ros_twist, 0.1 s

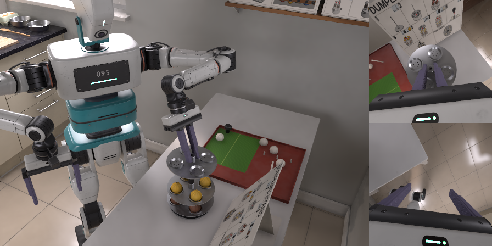R 409 -251 938, 0 0 -100, 1 -100 0, 128. L 512 192 1015, 41 10 -91, 23 -97 0, 22. Base. Camera 1292 -236 1758, -74 37 -56, 44 90 2

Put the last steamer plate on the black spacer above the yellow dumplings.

right_twist: {linear: {x: 0.000, y: 0.000, z: 0.000}, angular: {x: 0.00, y: 0.00, z: 0.00}}
right_gripper: {position: 0.128}
left_twist: {linear: {x: -0.005, y: 0.007, z: -0.041}, angular: {x: 0.00, y: 0.00, z: 0.00}}
left_gripper: {position: 0.015}
cmd_vel: {linear: {x: 0.000, y: 0.000}, angular: {z: 0.00}}
